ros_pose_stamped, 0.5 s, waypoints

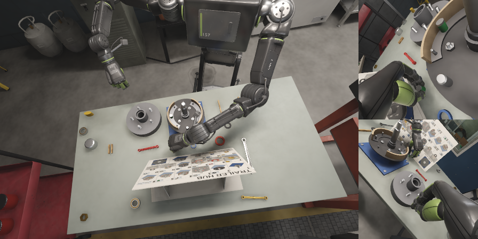R 355 -402 1012, 1 0 -100, 76 65 1, 0, tips 15 50 121, 23 47 124, 5 47 123, -10 42 57, -22 41 52. L 560 -78 885, 12 2 -99, -16 99 0, 7, tips 15 -34 125, 23 -56 125, 6 -55 125, -10 -41 60, -21 -41 54. Base. Camera 763 86 1761, -35 -21 -91, -28 95 -11
right_pose: {position: {x: 0.3552, y: -0.4021, z: 1.0120}, orientation: {x: 0.419, y: 0.908, z: 0.000, w: 0.006}}
right_gripper: {position: 0.0000}
right_thumb: {thumb_x: 0.0151, thumb_y: 0.0499, thumb_z: 0.1210}
right_index: {index_x: 0.0235, index_y: 0.0470, index_z: 0.1242}
right_middle: {middle_x: 0.0053, middle_y: 0.0471, middle_z: 0.1234}
right_ring: {ring_x: -0.0105, ring_y: 0.0421, ring_z: 0.0572}
right_little: {little_x: -0.0215, little_y: 0.0412, little_z: 0.0523}
left_pose: {position: {x: 0.5604, y: -0.0778, z: 0.8853}, orientation: {x: -0.080, y: 0.995, z: 0.007, w: 0.062}}
left_gripper: {position: 0.0070}
left_thumb: {thumb_x: 0.0149, thumb_y: -0.0337, thumb_z: 0.1246}
left_index: {index_x: 0.0235, index_y: -0.0561, index_z: 0.1255}
left_middle: {middle_x: 0.0061, middle_y: -0.0552, middle_z: 0.1255}
left_ring: {ring_x: -0.0095, ring_y: -0.0410, ring_z: 0.0595}
left_little: {little_x: -0.0214, little_y: -0.0407, little_z: 0.0539}
base: {forward: 0.0000, left: 0.0000, turn_left: 0.000}

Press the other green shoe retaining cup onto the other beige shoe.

right_thumb: {thumb_x: 0.0210, thumb_y: 0.0815, thumb_z: 0.0992}
right_index: {index_x: 0.0173, index_y: 0.0291, index_z: 0.1142}
right_middle: {middle_x: 0.0044, middle_y: 0.0307, middle_z: 0.1130}
right_ring: {ring_x: -0.0107, ring_y: 0.0422, ring_z: 0.0567}
right_little: {little_x: -0.0215, little_y: 0.0409, little_z: 0.0520}
left_pose: {position: {x: 0.5604, y: -0.0777, z: 0.9086}, orientation: {x: -0.080, y: 0.995, z: 0.007, w: 0.061}}
left_gripper: {position: 0.0000}
left_thumb: {thumb_x: 0.0151, thumb_y: -0.0380, thumb_z: 0.1235}
left_index: {index_x: 0.0229, index_y: -0.0536, index_z: 0.1246}
left_middle: {middle_x: 0.0060, middle_y: -0.0526, middle_z: 0.1244}
left_ring: {ring_x: -0.0096, ring_y: -0.0411, ring_z: 0.0594}
left_little: {little_x: -0.0212, little_y: -0.0408, little_z: 0.0537}
base: {forward: 0.0001, left: -0.0001, turn_left: 0.000}
